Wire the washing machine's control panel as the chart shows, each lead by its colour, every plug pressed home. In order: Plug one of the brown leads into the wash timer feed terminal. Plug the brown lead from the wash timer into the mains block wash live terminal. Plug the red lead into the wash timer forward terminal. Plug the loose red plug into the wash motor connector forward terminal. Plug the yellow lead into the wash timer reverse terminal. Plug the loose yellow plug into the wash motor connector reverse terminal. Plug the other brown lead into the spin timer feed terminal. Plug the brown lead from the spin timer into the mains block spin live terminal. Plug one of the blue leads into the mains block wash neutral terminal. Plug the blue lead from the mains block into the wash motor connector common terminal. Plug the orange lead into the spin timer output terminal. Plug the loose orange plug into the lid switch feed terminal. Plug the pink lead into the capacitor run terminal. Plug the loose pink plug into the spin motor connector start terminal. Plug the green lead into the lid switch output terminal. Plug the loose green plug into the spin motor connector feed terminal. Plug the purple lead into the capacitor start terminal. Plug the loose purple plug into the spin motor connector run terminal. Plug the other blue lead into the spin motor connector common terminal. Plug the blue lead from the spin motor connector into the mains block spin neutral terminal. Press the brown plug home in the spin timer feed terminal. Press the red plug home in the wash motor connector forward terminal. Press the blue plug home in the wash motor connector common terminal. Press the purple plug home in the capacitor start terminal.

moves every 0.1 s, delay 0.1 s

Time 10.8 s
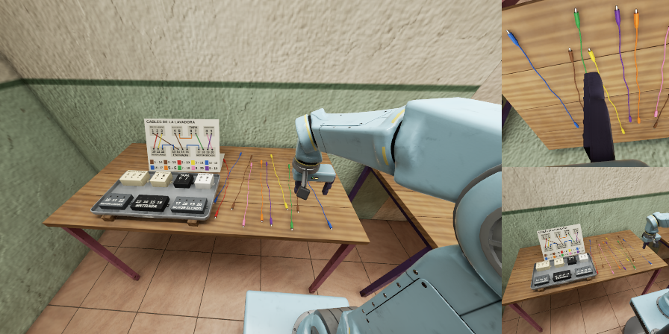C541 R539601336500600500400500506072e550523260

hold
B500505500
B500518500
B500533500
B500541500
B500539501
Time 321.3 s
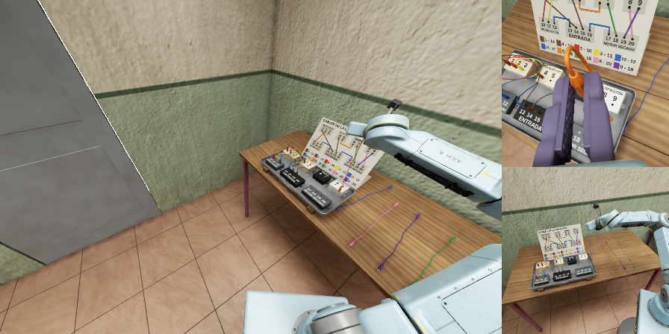C541 R611579390540543581590500456009e636576283

hold
R500503500
R499507500
R499511500
R499514500501500500500
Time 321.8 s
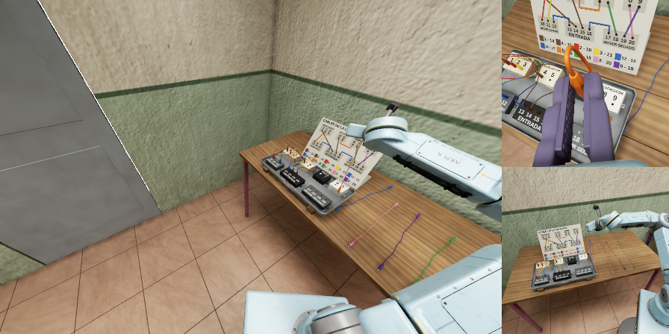C541 R611581390540543581590500456009e637576283

R500516500e505510502
R500516500e505511503
R499514502e503509504
R498513503e502507505
R497514505e501507507
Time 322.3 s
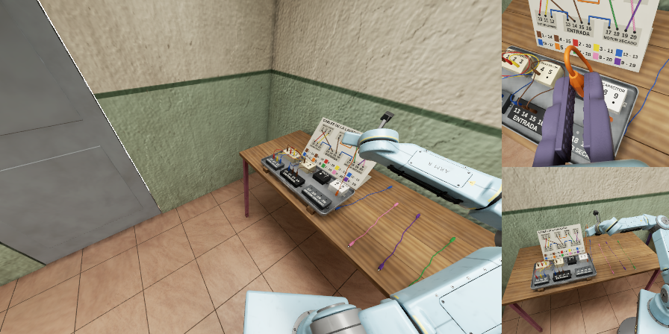C541 R611589391540542582590500456009e639581284

R496515507e500507510
R494516512e499508514
R492516515e497508518
R492516517e496509519
R491516517e496509521
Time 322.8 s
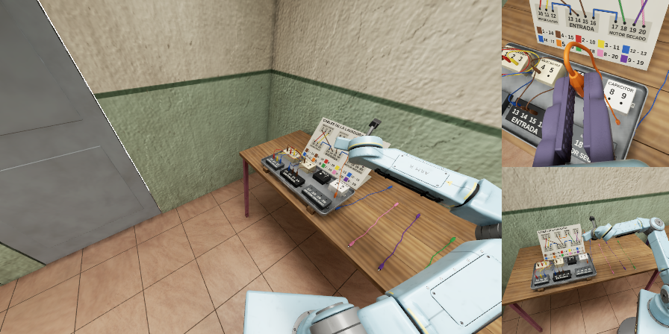C541 R607597397540542582590500456009e638585291

R489516520e494510524
R488517525e491511527
R487516531e488512532
R486514533e486512533
R486515533e485513533
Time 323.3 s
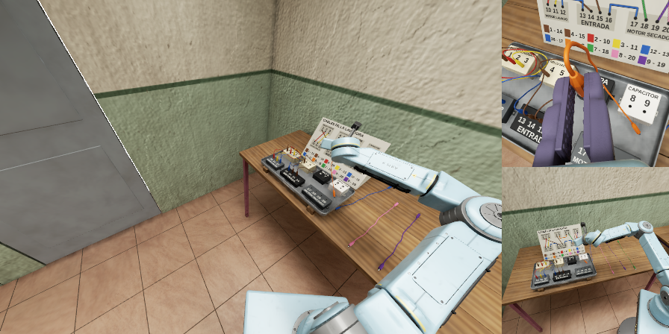C541 R601606410540542581590500456009e634590305

R486518533e484516532
R487520533e484517530
R487522532e484519529
R487522531e483519528
R488523530e483519525
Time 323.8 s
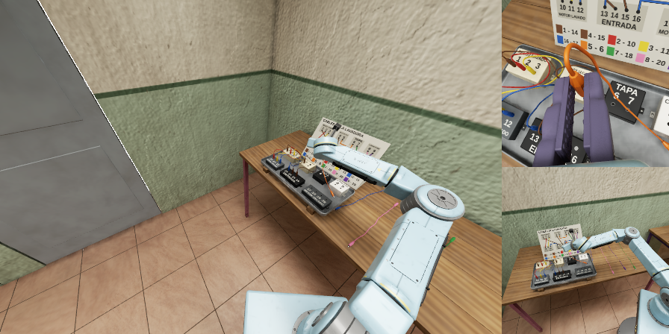C541 R594617428540542581590500456009e626599322

R491525529e484521522
R496527528500499500500e487522518
R500529526500498500500e490522514
R502529524501498500500e491522512
R502531522501498500500e491523511
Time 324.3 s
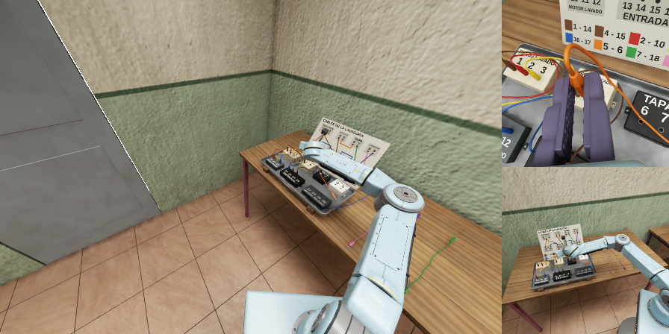C541 R591631444539542582590500457009e617610333

R502532519500498500500e492521509
R502532512e495520506
R502532505e499521502
R501530501e501521501
R501525501
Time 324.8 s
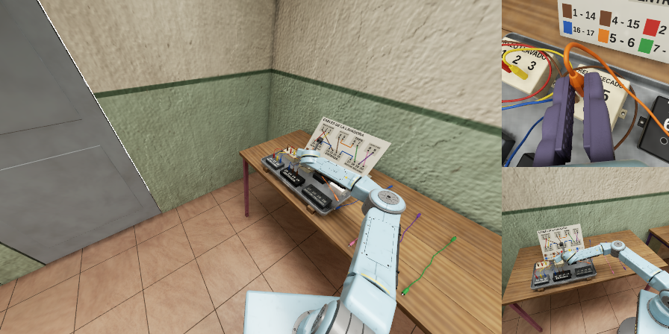C541 R592648451537542583591500459009e614621338

R501521500
R500518499
R500514499
R500513500
R500510501
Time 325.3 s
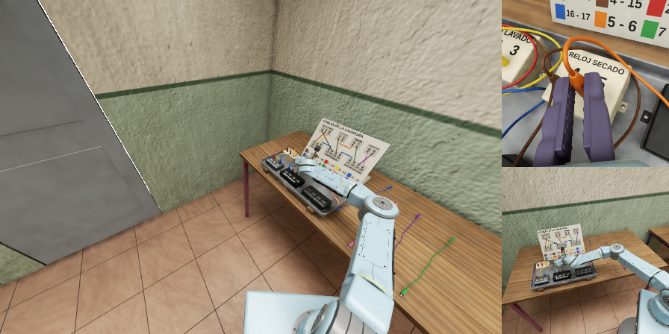C541 R592659451537542583591500459009e614629338

R499507500
R500504499
hold
hold
hold
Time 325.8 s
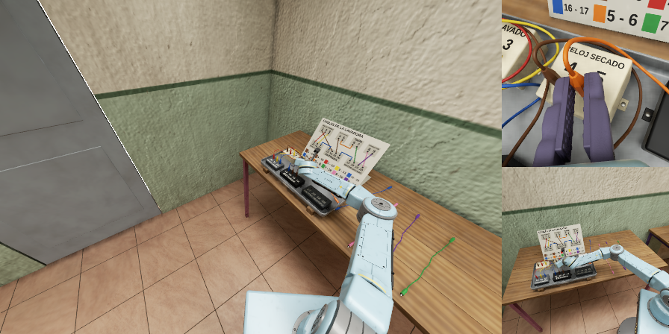C541 R592662451537542583591500459009e613631338

hold
hold
hold
hold
hold
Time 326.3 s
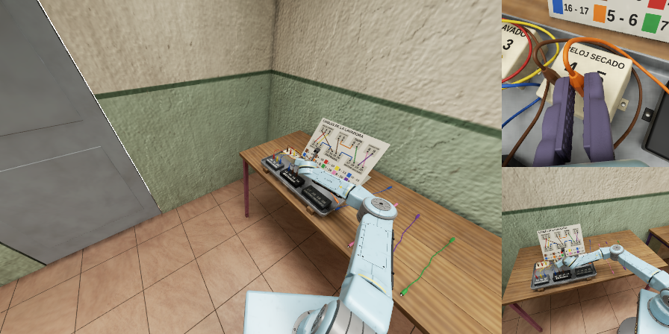C541 R592662451537542583591500459009e613631338

hold
hold
hold
hold
hold
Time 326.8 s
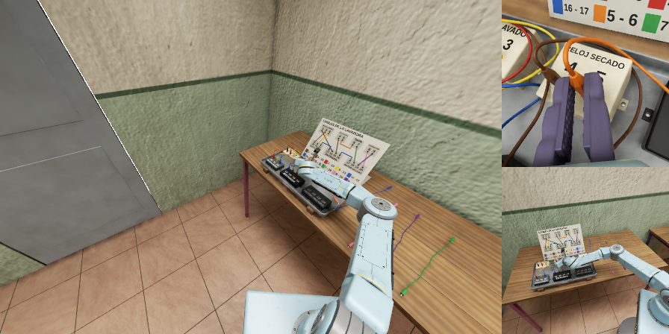C541 R592662451537542583591500459009e613631338

hold
hold
hold
hold
hold
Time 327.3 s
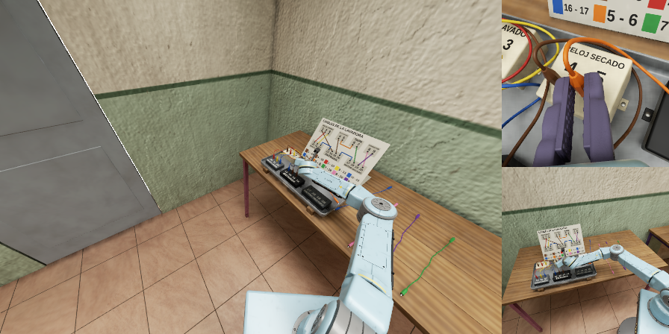C541 R592662451537542583591500459009e613631338

hold
hold
hold
hold
hold
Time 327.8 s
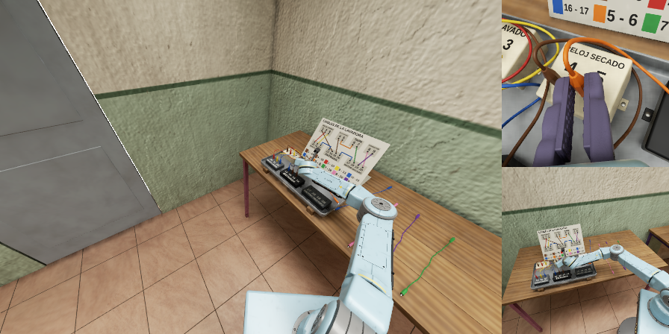C541 R592662451537542583591500459009e613631338

hold
hold
hold
hold
hold
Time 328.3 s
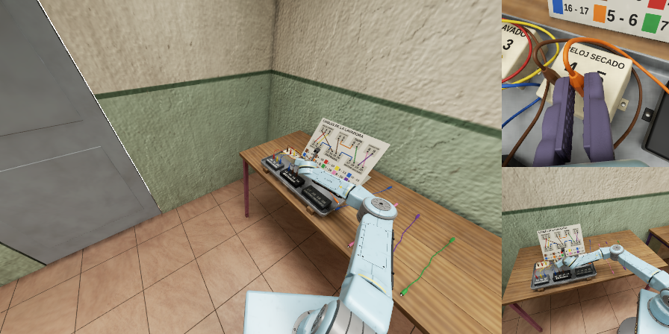C541 R592662451537542583591500459009e613631338

hold
hold
hold
hold
R501502500
R502504500
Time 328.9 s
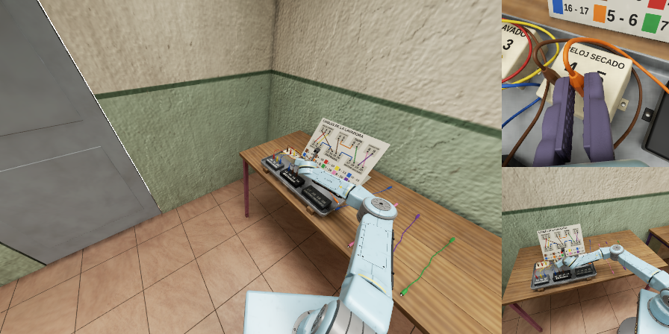C541 R592662451537542583591500459009e613631338

R502506500
R500505499
R500505500
R501505500
R501504500
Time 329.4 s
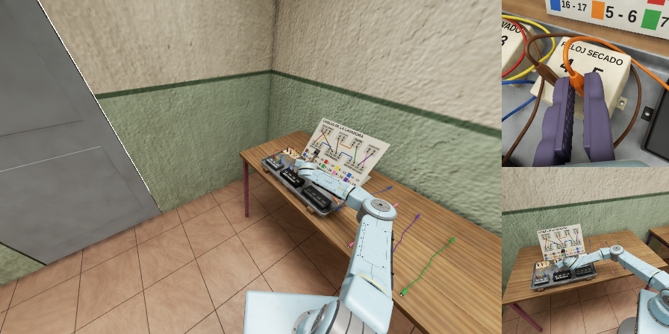C541 R593664451537542583591500459009e614633338

hold
hold
R500504500
R500506500
R500507500
R500508500
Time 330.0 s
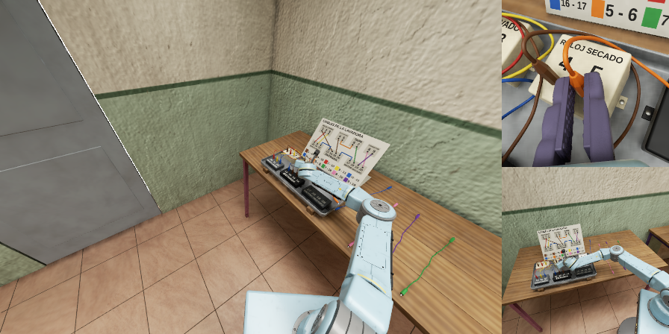C541 R593665451537541583591500459009e614633338

R501509500
R501509500
R501508500
R500509500
hold
